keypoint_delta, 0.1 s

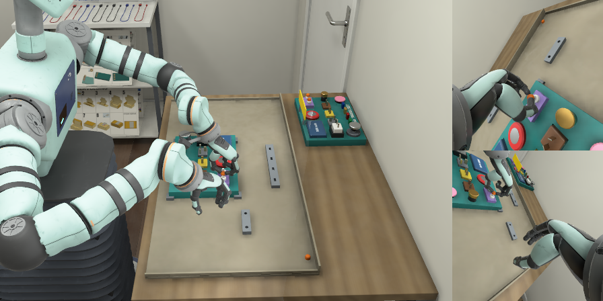R -46 722 780, 0 100 0, 84 0 54, 39, tips 12 14 105, 18 65 106, 4 65 105. L -15 805 996, -9 100 3, -97 -10 24, 2, tips 15 -27 91, 16 -48 91, 5 -37 55. Base. Camera 1670, -1 59 81, 100 1 0

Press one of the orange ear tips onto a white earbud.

R500500500t500500500i500500500m500499500 L500500496505499507496498509t500495498i500503499m500500500 B500500500
